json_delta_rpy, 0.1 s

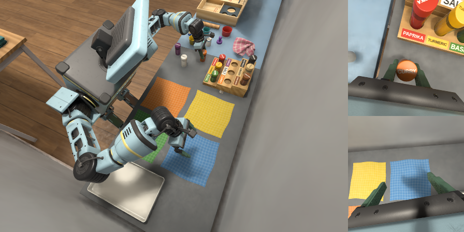R 618 -122 223, 48 13 -87, 26 -97 0, 110. L 393 535 54, 34 4 -94, 11 -99 0, 41. Base. Camera 692 -337 927, -25 37 -89, 87 49 -4

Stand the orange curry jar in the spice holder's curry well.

{"left": {"position": {"x": 0.0, "y": 0.1, "z": 8.8}, "grip": 0.28}}
